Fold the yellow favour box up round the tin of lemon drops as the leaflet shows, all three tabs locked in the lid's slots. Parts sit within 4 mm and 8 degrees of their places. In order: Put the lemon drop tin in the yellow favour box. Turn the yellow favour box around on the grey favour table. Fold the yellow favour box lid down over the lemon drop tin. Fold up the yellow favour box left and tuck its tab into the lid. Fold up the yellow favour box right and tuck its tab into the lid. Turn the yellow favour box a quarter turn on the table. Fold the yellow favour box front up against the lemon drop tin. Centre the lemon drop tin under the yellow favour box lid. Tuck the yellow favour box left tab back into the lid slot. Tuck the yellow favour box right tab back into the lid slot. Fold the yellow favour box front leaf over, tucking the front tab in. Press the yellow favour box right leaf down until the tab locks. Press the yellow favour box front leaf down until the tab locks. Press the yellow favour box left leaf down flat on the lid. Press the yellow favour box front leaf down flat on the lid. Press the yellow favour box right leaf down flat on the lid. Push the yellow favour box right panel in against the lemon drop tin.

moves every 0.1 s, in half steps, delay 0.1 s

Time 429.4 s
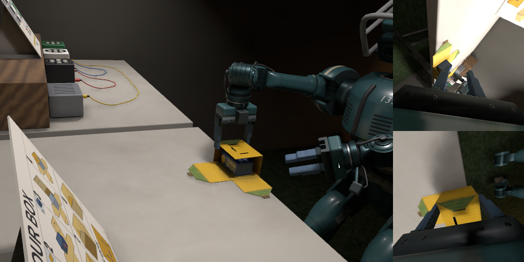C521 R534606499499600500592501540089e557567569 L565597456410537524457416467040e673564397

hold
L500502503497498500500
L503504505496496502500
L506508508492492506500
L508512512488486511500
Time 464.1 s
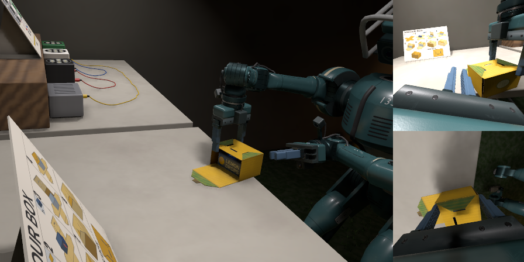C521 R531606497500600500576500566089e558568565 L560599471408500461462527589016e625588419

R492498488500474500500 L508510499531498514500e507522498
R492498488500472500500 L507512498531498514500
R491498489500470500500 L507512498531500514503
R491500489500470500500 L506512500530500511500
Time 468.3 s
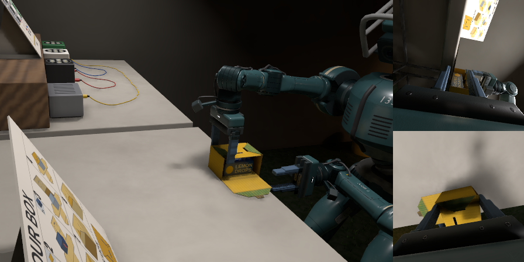C521 R526606482500600499461500592089e564565545 L561616470408500460500400500039e643622423

L484498491
L487492494
L491486495497500497500
L493482499485500492500
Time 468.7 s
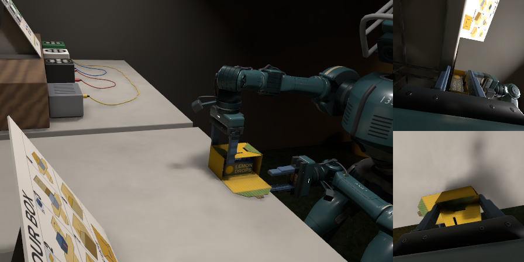C521 R526606482500600499461500592089e564565545 L558616468408500460500400500039e643621423

L495480503475500489500
L495482509468502488500
L495484509465502485500e476474497
L493482507465500485500
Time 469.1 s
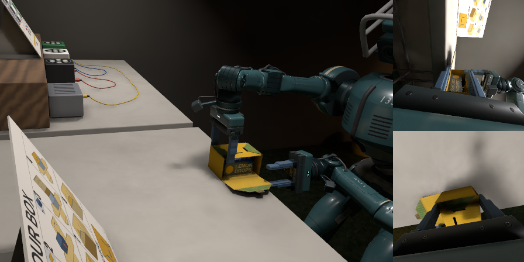C521 R526606482500600499461501592089e564565545 L557612469408500461493401516039e640618423

L491482508465500485500
L488484508465500485500
L483486507465500485497
L477484501465500485500
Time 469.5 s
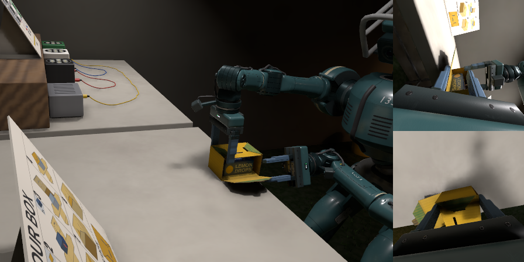C521 R526606482500600499461501592089e564565545 L555609470408500461483410540040e634613423

L476484497468500488497
L477488490480500493500
L478492483
L479494476e503482487
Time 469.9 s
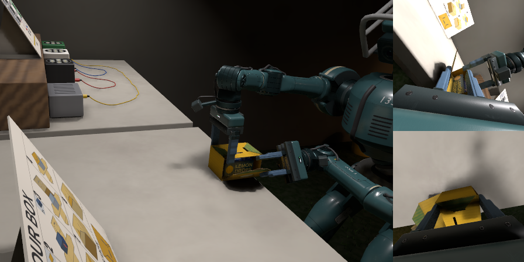C521 R526606482500600499461501592089e564565545 L550606469408500460475423558034e631607422

L480494474503500500497
L483496474
L486494474501500501497
L490492472501500501500
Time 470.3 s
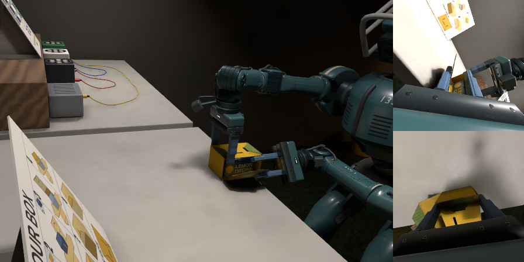C521 R526606481500600499461501592089e564565545 L546605464408500460475422557028e632605419

L491490471501500501497
L495490472
L500488473501500501497
L504488474
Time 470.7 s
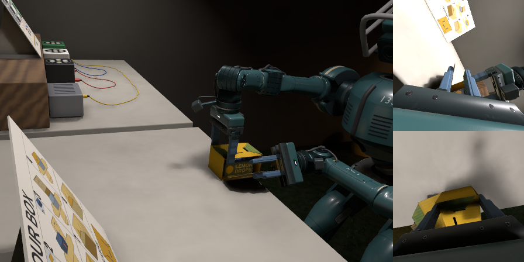C521 R526606481500600499461501592089e564565545 L544603458408500460476421557022e635603416

L504490477500500500497
L505496486
L504500493500500500497
L504504498
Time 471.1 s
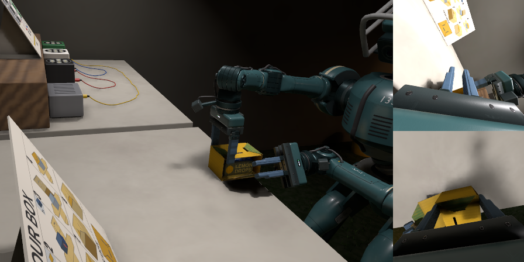C521 R526606481500600499461501592089e564565545 L545601454408500460476421557017e638602414

L503504500500500500497
L503504500
L501502501500500500497
hold
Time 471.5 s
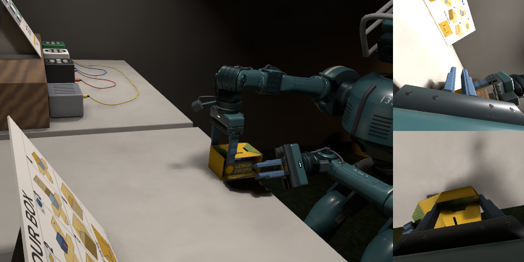C521 R526606482500600499461500592089e564565545 L546602454408500460476421556014e638602413

L501500501500500500497
hold
hold
L500502500500500500497
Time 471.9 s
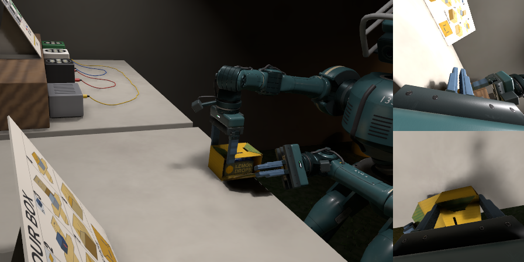C521 R526606482500600499461501592089e564565545 L546602454408500460476421556006e638602413

L503502500
L503504500
hold
hold
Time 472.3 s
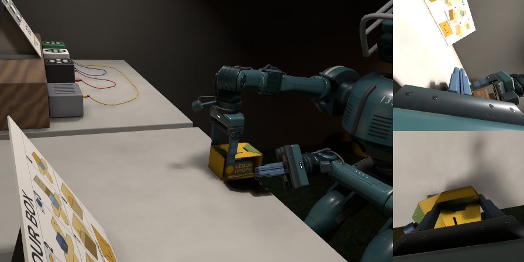C521 R526606482500600500460500592089e564565545 L546603454408499460476421556001e639602413

hold
L501498501499500499500
L500498503496500496500
L499496504487502494500
L500496506481502491500
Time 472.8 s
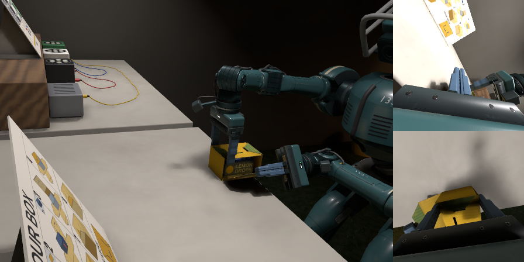C521 R526606482500600500460500592089e564565545 L546603454408500460475422558001e638602413

L499494507475500489500
L498492509471500488500
L496494507468500485500e484472500
L496496507466500484500
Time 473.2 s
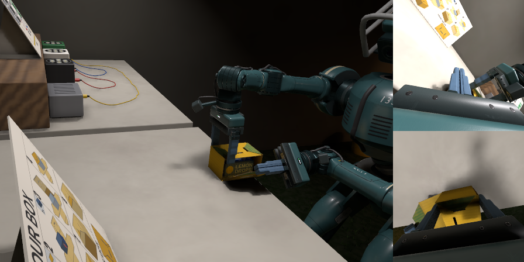C521 R526606482500600500460500592089e564565545 L546601455408499460470435570001e636599414

L495496509466500484500
R501498499500500500500 L495498509466500484500
L498498509466500484500
L498500509466500484500
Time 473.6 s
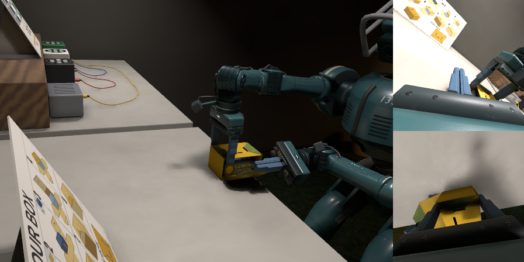C521 R526606482500600500461500592089e565565545 L545600457408500460463461585001e633593414

L498500509466500484500
L496500507466502484500
L498500506468502485500
L499500504468500485500
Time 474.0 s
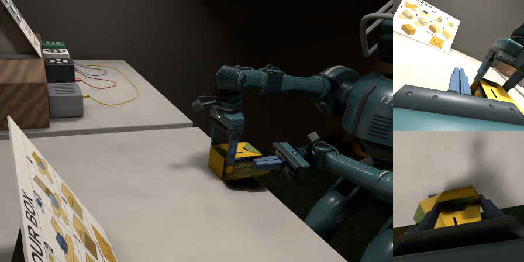C521 R526606482500600500460500592089e565565545 L544600458408500460461484591001e631590415

L497502503466500484500
L499502501466500484500e490472502
L499506501466500484500
L499506501466500484500
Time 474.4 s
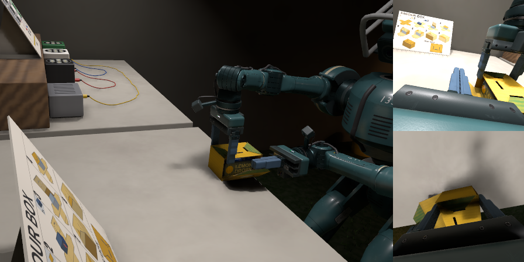C521 R526606482500600500460500592089e565565545 L544600458408500461461510591001e629586415

L499508501468500485500
L501510501468500485500
L500510503466500484500
L499510504466500484500
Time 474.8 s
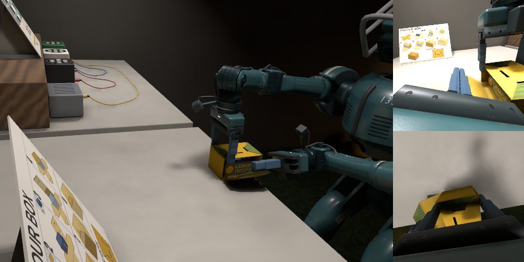C521 R526606482500600500460500592089e565565545 L544601458408500461463536586001e628582416

L497512503468500485500
L499514501468500485500
L500514500466500484500
L500512500466500484500
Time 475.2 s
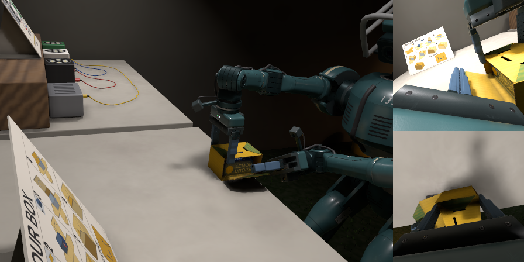C521 R526606482500600500460500592089e565565545 L544603459408500460468560574001e626579417

L500512500468500485500e489478509
L499512499469500486500
L499512499474500487500
L499512499480500490500
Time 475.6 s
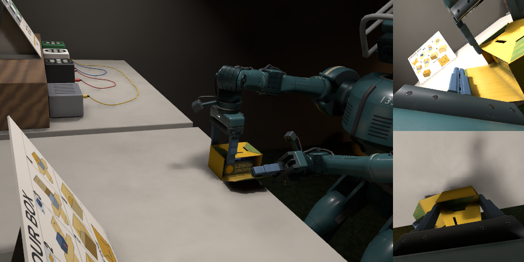C521 R526606482500600500460500592089e565565545 L544606458408500461476579557001e624574418

L499510499485500492500
L499506499491500495508
hold
hold
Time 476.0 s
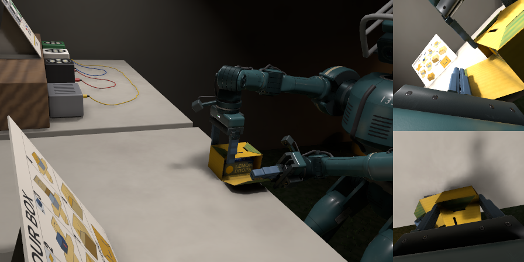C521 R526606482500600500460500592089e565565545 L544607458408500461480586547003e624573419

hold
hold
hold
hold
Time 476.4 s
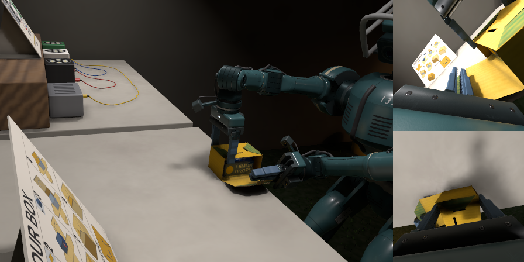C521 R526606481500600499460501592089e565565545 L544608458408501461481586547007e623573419

L500498500
L501494499503500503500
L501488499507500504500
L503486497512500505503
L504482496517500507503
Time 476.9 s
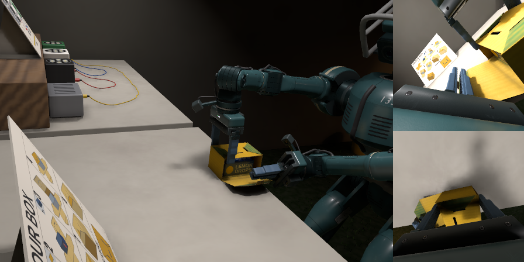C521 R526606481500600500460500592089e565565545 L544606458408500461479584550007e624573419

L504478493525500511497
L505482486529500512500
L507488480531500514500
L508494475531500514497
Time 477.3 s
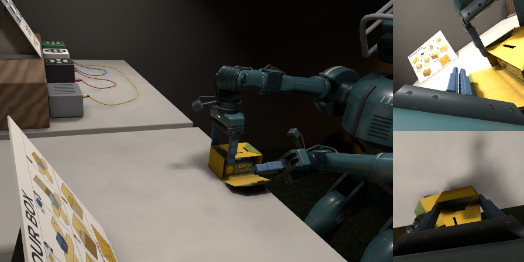C521 R526606481500600500460500592089e565565545 L546602455408500461472570566004e628574415

L508496475531500514500
L508498475532500515500
L507504477535500515500
L504510480535500515500
